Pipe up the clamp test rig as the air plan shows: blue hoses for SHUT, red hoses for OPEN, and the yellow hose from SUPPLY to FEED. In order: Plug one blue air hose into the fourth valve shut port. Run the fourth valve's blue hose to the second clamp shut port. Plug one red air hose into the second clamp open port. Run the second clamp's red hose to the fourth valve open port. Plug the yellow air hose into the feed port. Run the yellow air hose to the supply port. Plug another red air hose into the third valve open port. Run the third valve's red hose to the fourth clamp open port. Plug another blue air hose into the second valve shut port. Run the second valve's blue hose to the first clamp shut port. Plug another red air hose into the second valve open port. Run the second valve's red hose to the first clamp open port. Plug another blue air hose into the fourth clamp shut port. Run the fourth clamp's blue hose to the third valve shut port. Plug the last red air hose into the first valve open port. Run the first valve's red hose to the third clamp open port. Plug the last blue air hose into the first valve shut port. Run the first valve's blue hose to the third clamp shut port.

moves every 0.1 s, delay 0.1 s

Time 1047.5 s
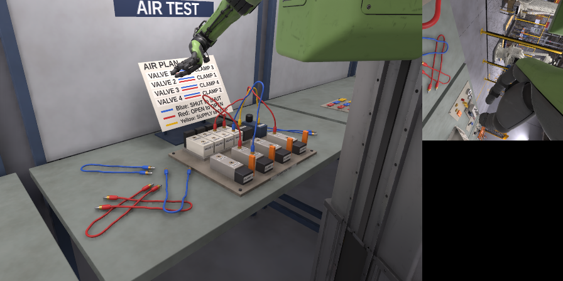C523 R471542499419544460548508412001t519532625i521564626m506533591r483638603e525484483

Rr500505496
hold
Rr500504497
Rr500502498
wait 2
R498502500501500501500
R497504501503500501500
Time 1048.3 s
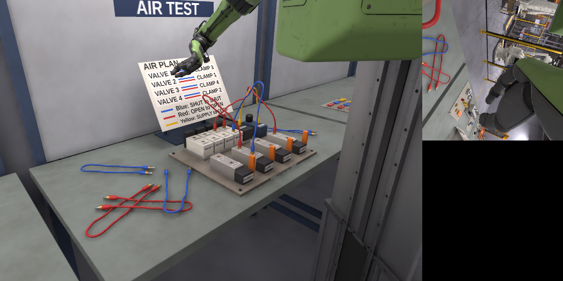C523 R471542499419544460548508412001t519532625i521564626m506533591r483645598e525484483

R496505502504501502500
R495506502504501502500
R494508502506501503500
R493510504507501503500
R493512504508501504500
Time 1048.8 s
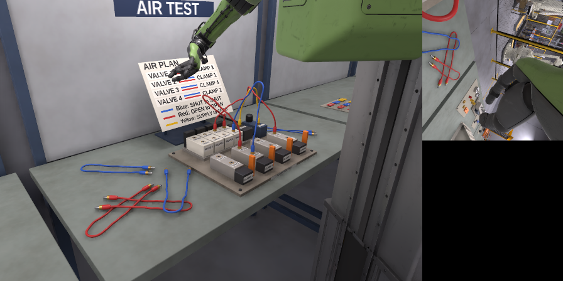C523 R468546501417543465546518413001t519532625i521564626m506533591r483645598e525484483

R492513505510501504500
R491514506511501505500
R489515506512501505500
R489517507513502505500
R489518507514501506500
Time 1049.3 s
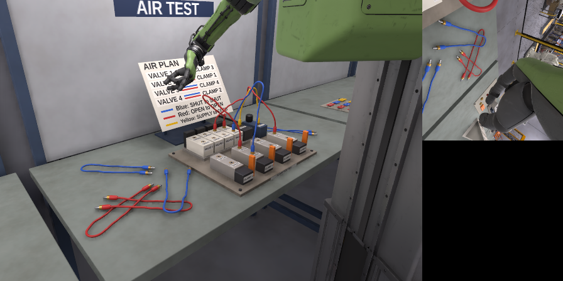C523 R463553504412541475542539418001t519532625i521564626m506533591r483645598e525483483

R489518507515501506500
R489517508515501505500
R489516507515501505500
R489515507514501505500
R490515507514502505500
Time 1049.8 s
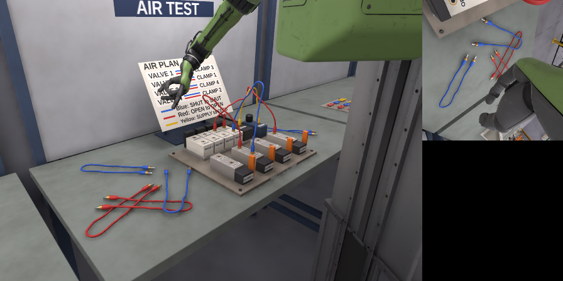C523 R456563508408536487535564431001t519532625i521564626m506533591r483645598e526483483

R491514506514502504500
R493514506514502503500
R494513506514502503500
R494512505513502503500
R494511505512503503500
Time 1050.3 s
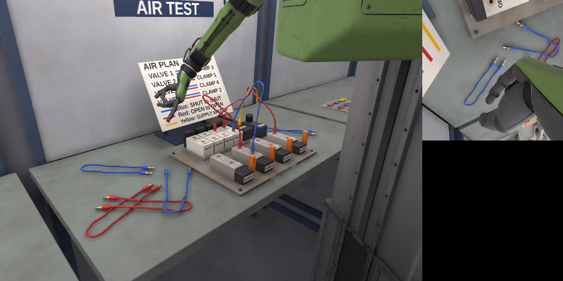C523 R452570512405531499527582450001t519532625i521564626m506533591r483645598e527485483

R495511504512504503500
R495510504512504503500
R495509503511504503500
R496509503511505502500
R497509503511506502500
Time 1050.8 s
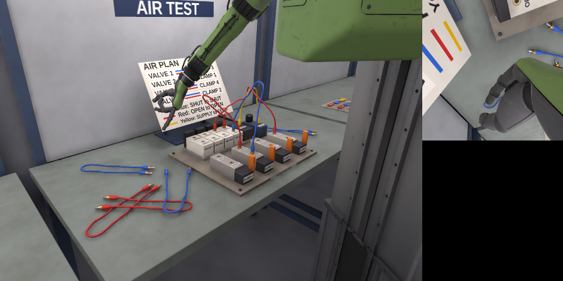C523 R449575515404524512519593468001t519532625i521564626m506533591r483645598e530488483

R497507502510506502500
R498507502509507502500
R499507502509507502500
R500506501509508501500
R500506501508508501500
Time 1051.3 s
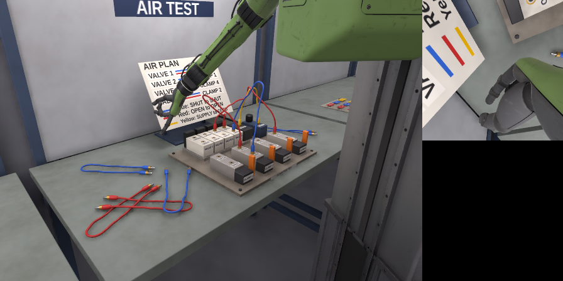C523 R448579517405516528512598484001t519532625i521564626m506533591r483645598e534494482

R500505500507509501500
R500506499507510501500
R500505499507510500500
R501505499506510500500
R501505499506510499500
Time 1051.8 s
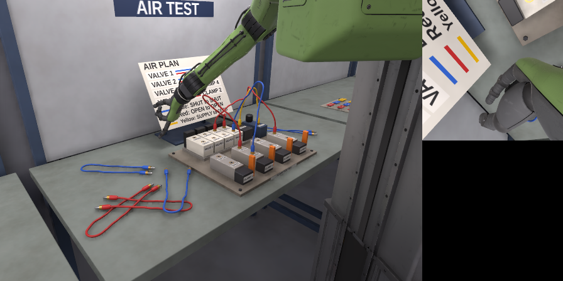C523 R448582518412510546509599496001t519532625i521564626m506533591r483645598e538502479

R501505497505511499500
R501505497505512498500
R502505497505512498500
R502505497504512497500
R503505497503512496500
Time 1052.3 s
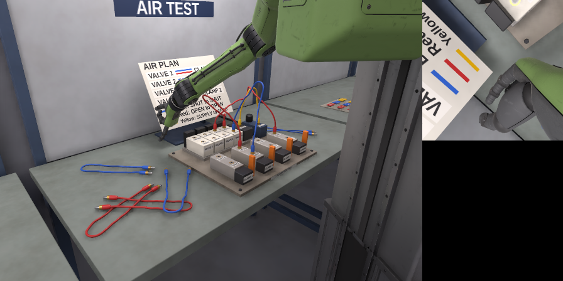C523 R450585517424508564512599503001t519532625i521564626m506533591r483645598e539513474

R503504495503512496500
R502504493502511495500
R502504492502511494500
R503504491501512493500
R503504490501512492500
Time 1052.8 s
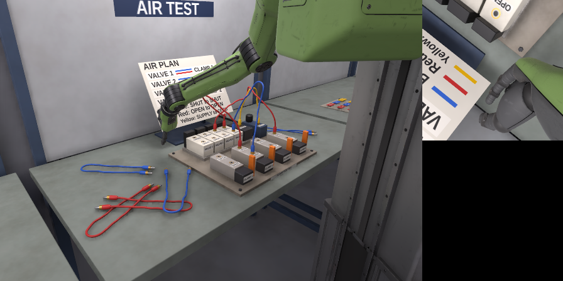C523 R452587514440511580523597504001t519532625i521564626m506533591r483645598e535523467

R504504490500511491500
R505504489500510489500
R506505487499510488500
R506505486498509487500
R507505485497509486500
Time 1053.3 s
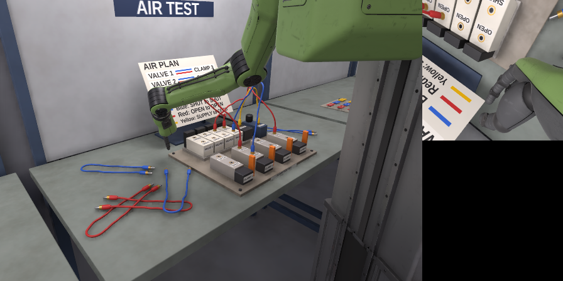C523 R455591508461521589542591497001t519532625i521564626m506533591r483645598e528532459

R508506483496508484500
R509506482495506484500
R509506481494504484500
R510507481494503483500
R511509481493502483500
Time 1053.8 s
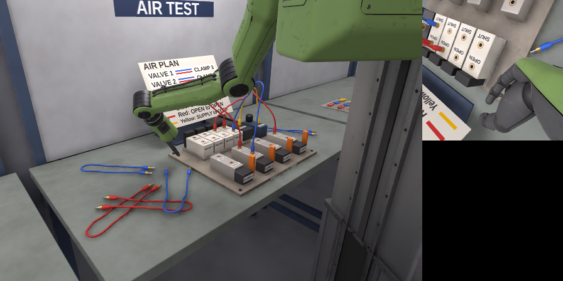C523 R461595499480538590566573484001t519532625i521564626m506533591r483645598e519537451

R510510481492501484500
R510510480492500484500
R511511480491499485500
R512511481491498485500
R511512482491497486500
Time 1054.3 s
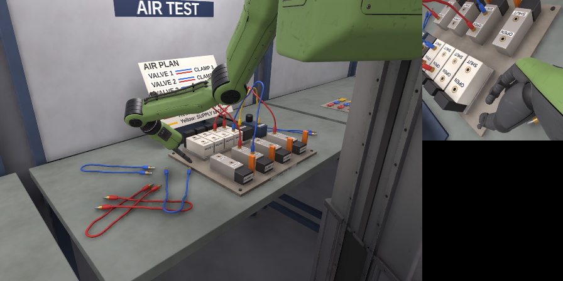C523 R467601488494556583585546475001t519532625i521564626m506533591r483645598e513541444

R510511483491497487500
R510511483491497488500
R509511484491496489500
R509511484491496491500
R509510486492496492500
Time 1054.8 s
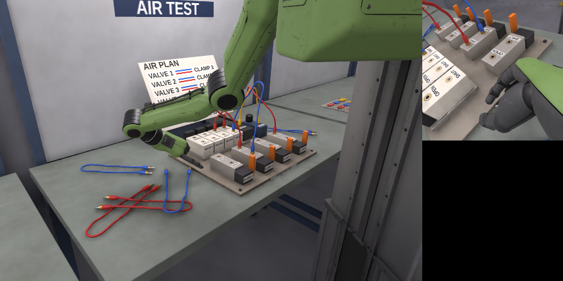C523 R473608478503570572595521476001t519532625i521564626m506533591r483645598e511543438

R509510487492497492500
R508509488493497493500
R506508489493497494500
R506507489494497494500
R506506490495497495500
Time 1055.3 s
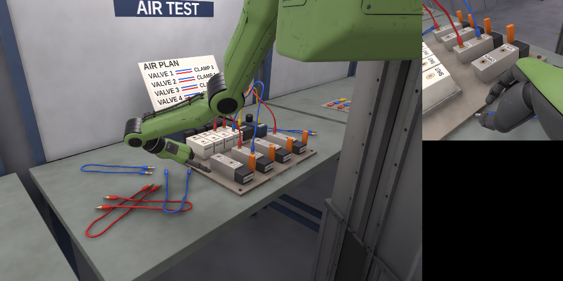C523 R478613471509578562598505480001t519532625i521564626m506533591r483645598e511545434

R506506492495498496500
R505506494496498496500
R503504494496498497500
R502503495497498498500
R503503495498499498500
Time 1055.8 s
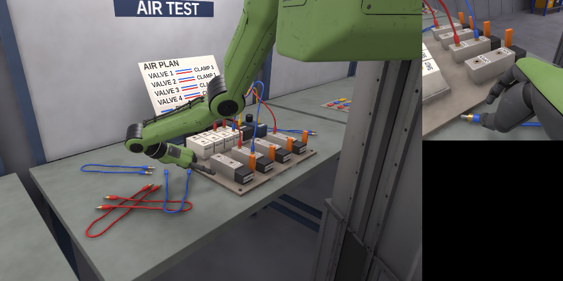C523 R481616467512582556599496485001t519532625i521564626m506533591r483645598e511546432

R503503496498499498500
R501502497
hold
R500500500500500500500
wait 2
R499501500
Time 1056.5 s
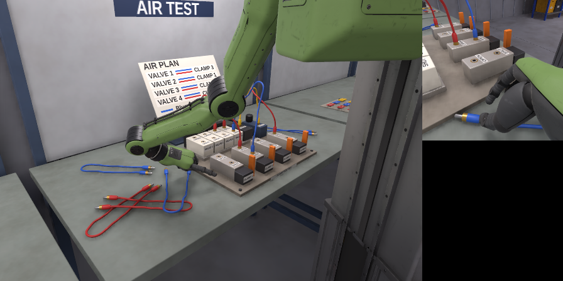C523 R481617466513583554599494486001t519532625i521564626m506533591r483645598e511547431

R499503501500500501500
R499506501
R499508501499500501500
R499508501
R499507501500500501500
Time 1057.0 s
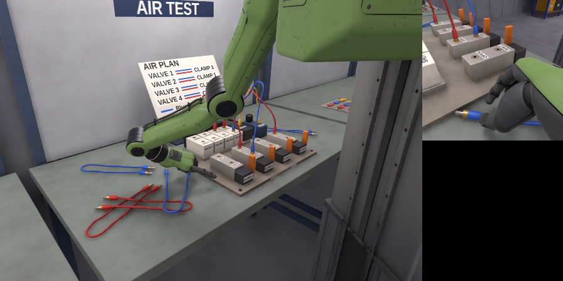C523 R481620466512584553599495486001t519532625i521564626m506533591r483645598e510546430

R499507500500500501500
R499506500499500501500
R500505500
hold
R500501499
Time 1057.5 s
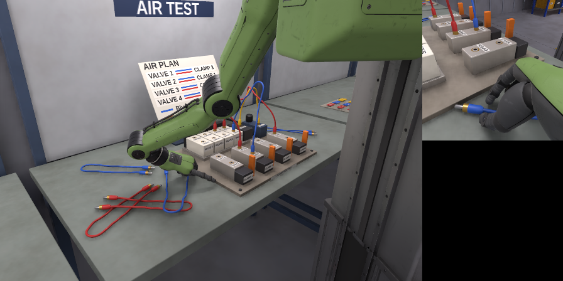C523 R481623467511584552599496486001t519532625i521564626m506533591r483645598e507546429

hold
hold
R500500500
hold
R500501500
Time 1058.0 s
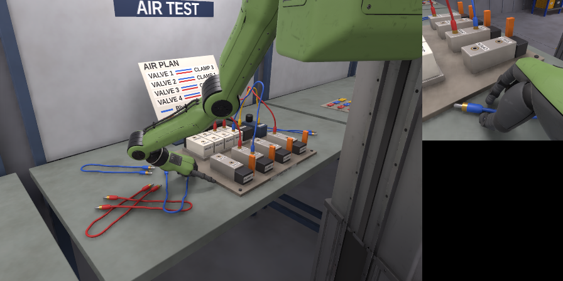C523 R481624467511585552599496485001t519532625i521564626m506533591r483645598e507546429

R500502499500501500500
R500502499
R501502499
Rt498499500
R501502500t497500499
Rt496502499
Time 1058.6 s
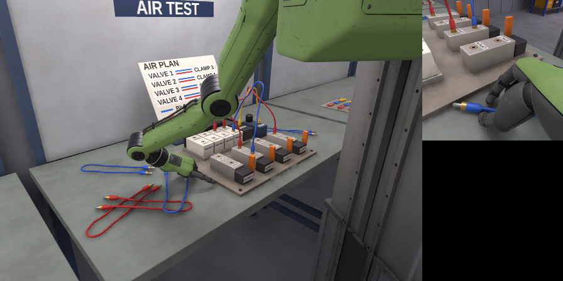C523 R481624466511584552599497485001t521532624i521564626m506533591r483645598e507546429

Rt495503498
Rt497500500i500493500
Rt499511499i500492500
Rt500514499i500492500
Rt501513499
hold
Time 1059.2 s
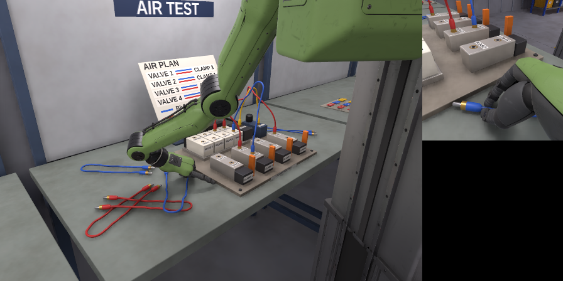C523 R481624466511585552599497485000t521541624i522558626m506533591r483645598e506546429

Rt501507498
Rt502506498
hold
Rt503506498
hold
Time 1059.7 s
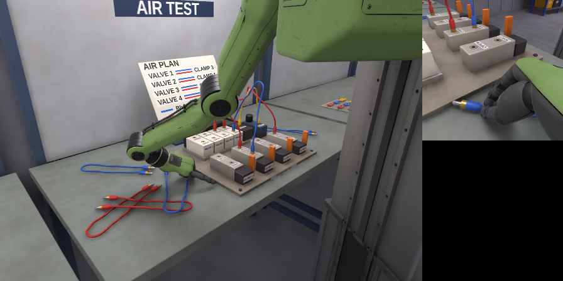C523 R481624466511585552599497485000t521542624i522559627m506533591r483645598e506546429

Rt503506498
hold
Rt503506498
hold
hold
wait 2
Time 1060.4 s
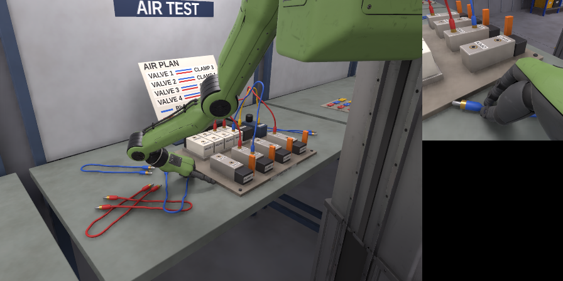C523 R481624466511585552599496485000t522542624i522559627m506533591r483645598e506546429

hold
Rt503492502i499507500
Rt504474503
Rt501469503i499507500
Rt495474501i499507500
Rt488482499i500506499
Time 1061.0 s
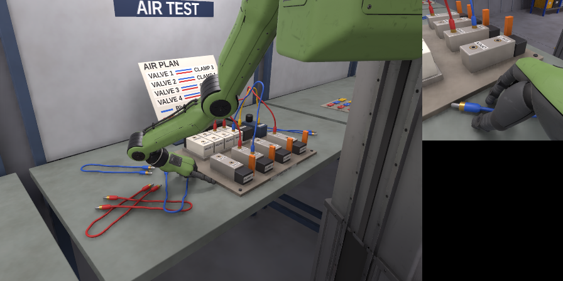C523 R481624466511584552599496484015t527520627i521565627m506533591r483645598e506546429

Rt482494499i500499499
Rt480506499i501495499
Rt480512498
Rt480511498i500496500
R502503498t480510498
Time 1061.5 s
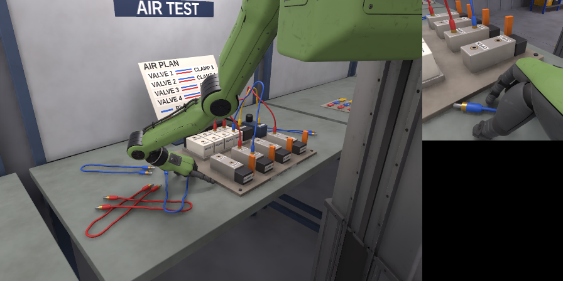C523 R480624467510584553599498484018t520516627i521564625m506533591r483645598e506545429

hold
Rt484506498
Rt486505498
Rt488504499
Rt491504499
Rt492503500
Rt494503500
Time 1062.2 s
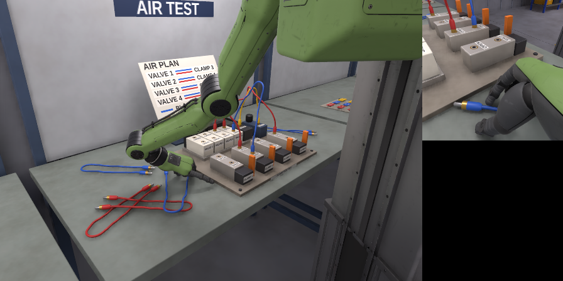C523 R480623467510584553599498484014t519519627i521562626m506533591r483645598e506545429

Rt494503500
Rt495503499
R504502501
Rt494503499
Rt493504500
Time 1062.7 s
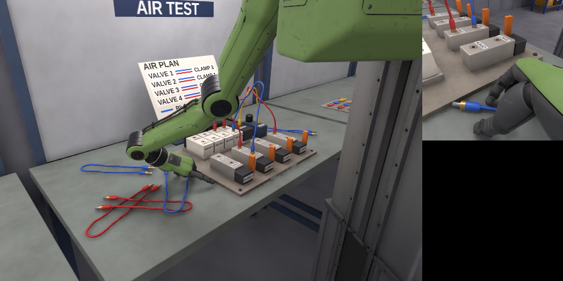C523 R480624466510584553599498485015t521518627i521562626m506533591r483645598e507546429

Rt493504500
Rt492504500
Rt493514497i500499500
Rt491518497
Rt490522496
Rt490522494
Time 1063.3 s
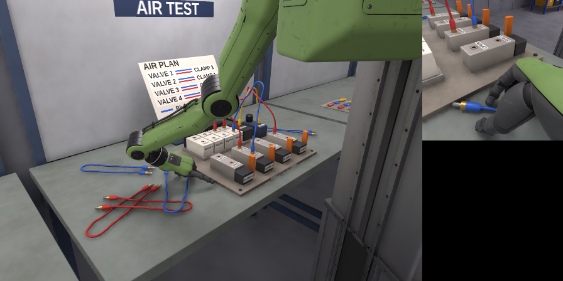C523 R480624466510584553599498485007t519525626i521561626m506533591r483645598e507546429

Rt492518494
Rt495510495
Rt499503497
Rt503497498
Rt502493500
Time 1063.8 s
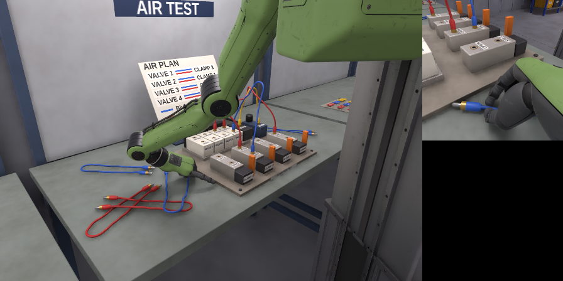C523 R481624466511584552599496485000t516542621i521561626m505535591r483645598e507546429

Rt503492503
Rt501494504
hold
Rt500499502
Rt499499502
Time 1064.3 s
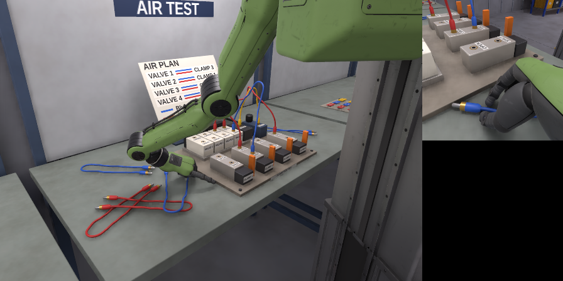C523 R481624466511584552599496485000t520534624i521561626m506533591r483645598e507546429

Rt499499501
Rt498499500
Rt498498499
Rt497495499
Rt498498499i500496500
Rt500508499i500494500
Rt501510499i500495500
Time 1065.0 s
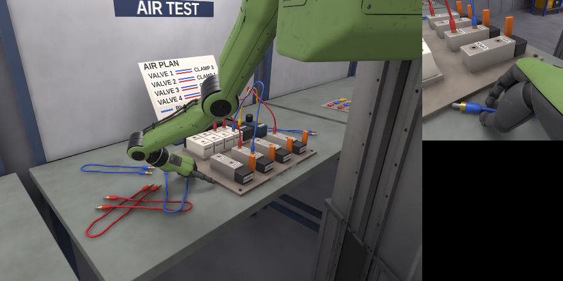C523 R481624466511584552599496485000t520534624i521560626m506533591r483645598e507546429

hold
Rt499505499
Rt499505498
Rt497505498
Rt498506498
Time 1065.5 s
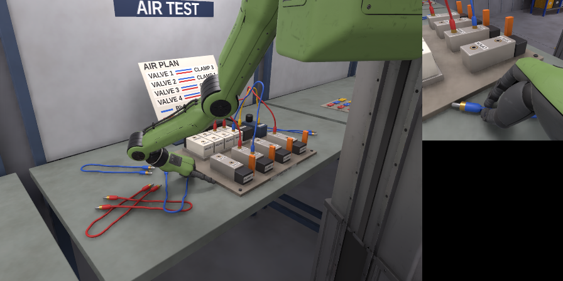C523 R481624466511584552599496485000t520540624i521557626m506533591r483645598e507546429

Rt497506498
Rt496506498
hold
Rt498506498
Rt500506498
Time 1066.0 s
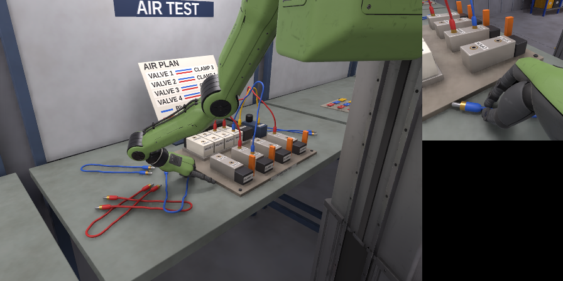C523 R481624466511584552599496485000t519541623i521558626m506533591r483645598e507546429

Rt502507498
Rt499507498
Rt497507498
hold
hold
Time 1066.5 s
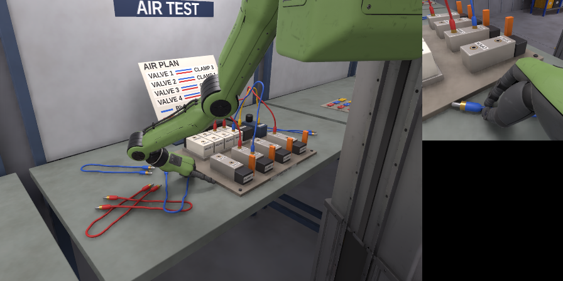C523 R481624466511584552599496485000t519542623i521558627m506534592r483645598e507546429

R500498500
R500496499
R500495499501499500500t497506498
R500493499
R500492499
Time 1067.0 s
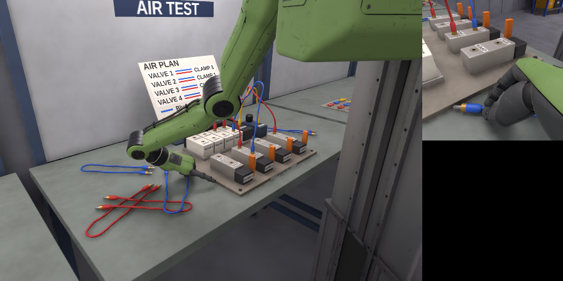C523 R481622466511584553599496485000t519542623i521559627m505534592r483645598e508546429

R501492499501500499500
R501493499
R500493499
R500494500
R500496500500500500500
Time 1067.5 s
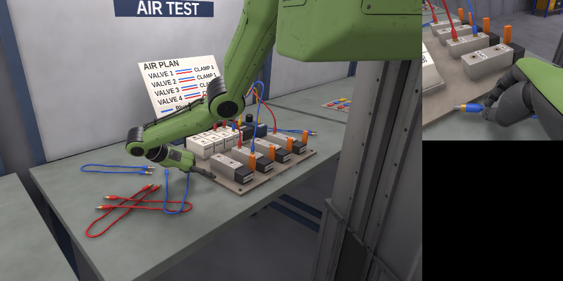C523 R481619466511583554599496486000t519542623i521559627m505534592r483645598e511547430

R500497500500500500500
R500497500
hold
R501499500500500500500
hold
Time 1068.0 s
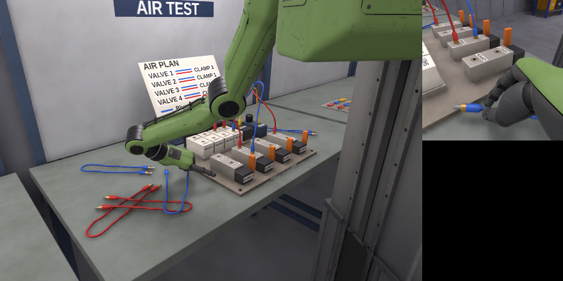C523 R481617466511583554599495486000t519542623i521559627m505534592r483645598e511547431

hold
Rr501494506
Rr502487512
Rr503486512
Rr502486511
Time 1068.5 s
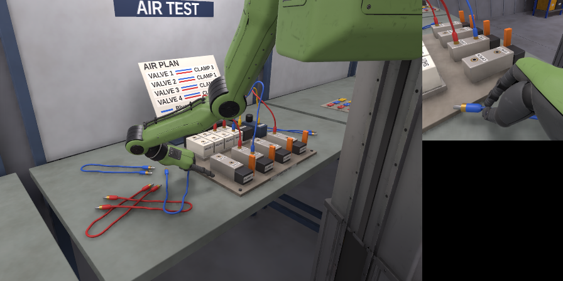C523 R481617466512583555599495486000t519542623i521559627m505534592r484636606e512547431

Rr500485509
Rr496484509
Rr495483507
Rr497483506
Rr500483505
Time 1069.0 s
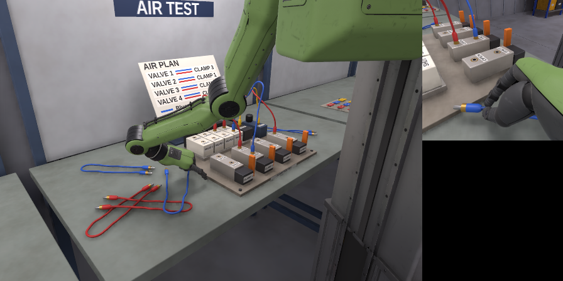C523 R481617466512583555599495486000t519542623i521559627m505534592r481611620e512547431

Rr502483503
Rr502483502
Rr502483501
Rr502483500
Rr502483498
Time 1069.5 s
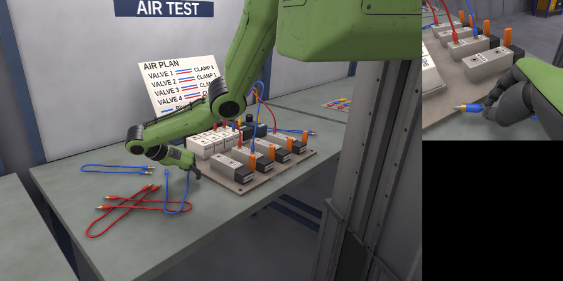C523 R481617466511583555599495486000t519543623i521559627m505534592r484584625e512547431

Rr502484497
Rr502484496
Rr502485495
Rr502485494
Rr502486493
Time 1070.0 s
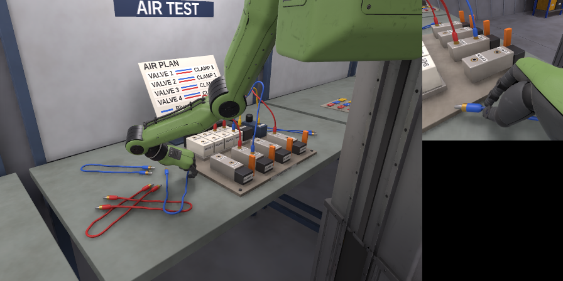C523 R481617466512583555599495486000t518543623i521559627m505534591r487558619e512547431

Rr502488494
hold
hold
hold
hold
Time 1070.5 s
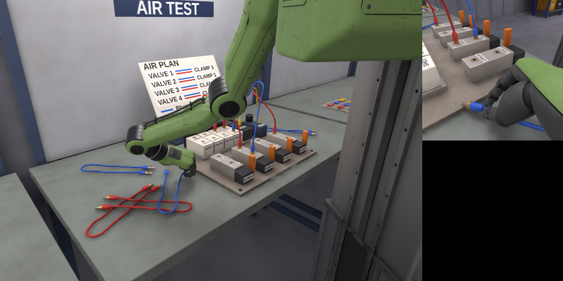C523 R481617466512583555599495486000t518542623i521559627m505534591r489546614e512547431

hold
hold
Rr499515507
Rr499514507
Rr499514505
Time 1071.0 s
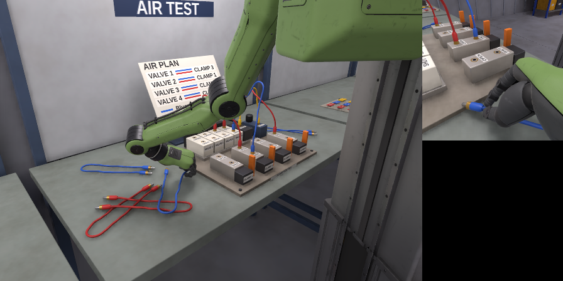C523 R481617466512583555599495486000t518543623i521558627m505534591r488553618e512547431

Rr500511502
hold
hold
hold
hold
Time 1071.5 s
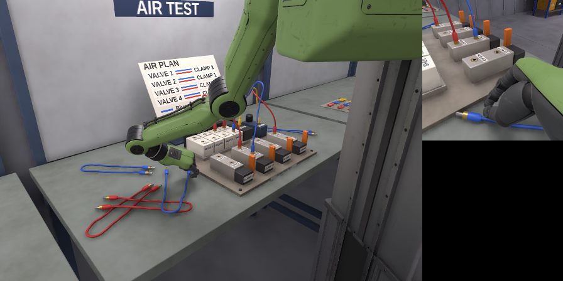C523 R481617466512583555599495486000t518544623i521557626m505534591r488568622e512547431

hold
hold
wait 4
Rt500490501i500508500r500512500
Rt501490502r500517502
Ri500505500r500517502
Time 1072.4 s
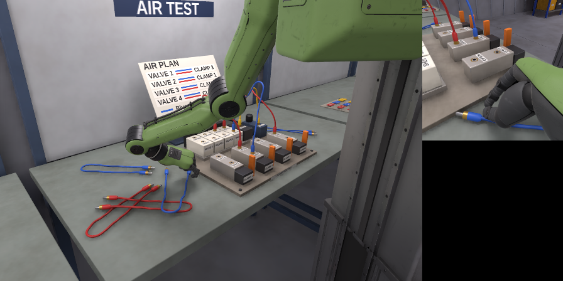C523 R481617466512583555599495486000t519540623i521560626m505533591r488574622e512547431

Ri500500499r499517500
Rr498517499
Rr498517498
Rr498517496
Rr499517495
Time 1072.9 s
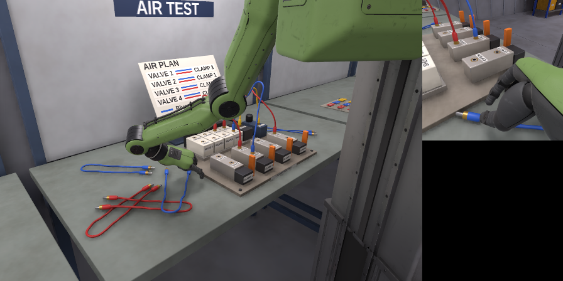C523 R481617466512583555599495486000t519534625i521562625m506533591r486602622e512547431

Rr499516494
Rr499516492
Rr499515491
Rr499515490
Rr499513490
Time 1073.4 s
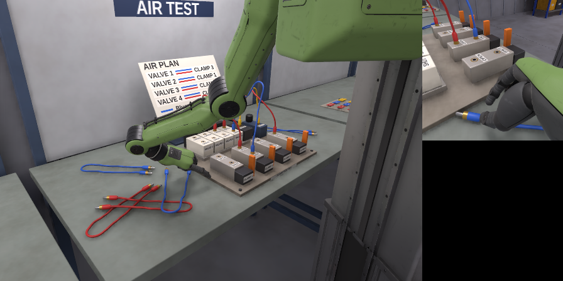C523 R481617466512583555599495486000t519534625i521562625m506533591r484628611e512547431

Rr499510492
Rr499507494
Rr499505496
Rr499504497
Rr500503497
hold
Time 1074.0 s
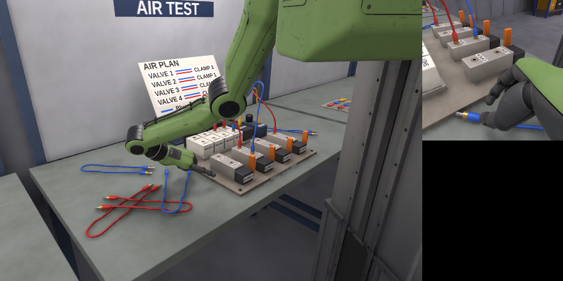C523 R481617466512583555599495486000t519534625i521562625m506533591r482644598e512547431

hold
R500502500
R499504501499501499500
R499506501499502499500
R499507501499502499500
R500508501499502499500
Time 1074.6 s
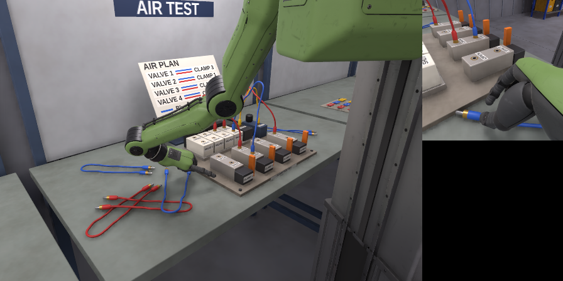C523 R481619466513583554599494485000t519534625i521562625m506533591r483645597e509546430

R500508501499502499500
R499507500
R499506500499501500500
R500505500
R499504500
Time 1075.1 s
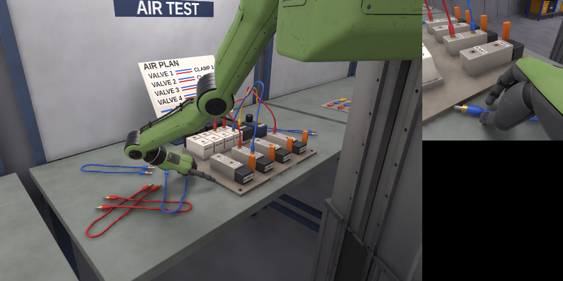C523 R481623467516584552598493482000t519534625i521562625m506533591r483645597e503544429

hold
R500501499500500500500t501499500
Rt500497500
R500500500t500497499
Rt499498498
